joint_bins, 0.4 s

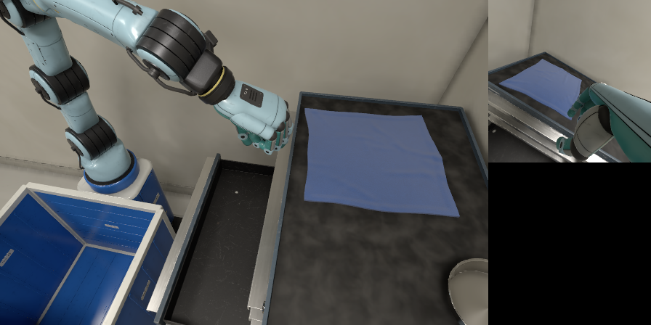R joints 114 8 2 85 27 56 -33, 83 -627 1100, 15 -1 -99, 4 -100 2, 29, tips 18 23 148, 18 88 149, 7 52 88, -12 47 79, -25 46 71. Camera -335 -696 1529, 62 17 -76, 22 -98 -4

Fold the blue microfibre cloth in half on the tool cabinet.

116 127 130 133 86 101 207 65 128 128 128 128 128 128 128 128 128 128 128 128 128 128 128
